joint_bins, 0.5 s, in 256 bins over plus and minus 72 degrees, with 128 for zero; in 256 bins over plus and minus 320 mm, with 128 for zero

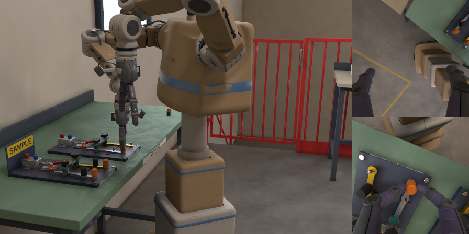R joints 89 5 -113 116 -69 -11 129, 255 -102 909, 0 0 -100, 33 95 0, 15, tips 0 -15 146, 0 17 146. L joints 143 41 -128 118 -74 33 -112, 338 315 1153, 0 0 -100, 0 -100 0, 126, tips 0 75 146, 0 -74 147. Torso joints 591. Base. Camera 628 1453 1472, -34 -90 -27, -93 35 0

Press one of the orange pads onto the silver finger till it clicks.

126 127 127 124 129 127 125 1 128 136 123 128 116 121 128 128 128 128 128 128 128 255 128 128 128 128 128 128 128 128 128 128
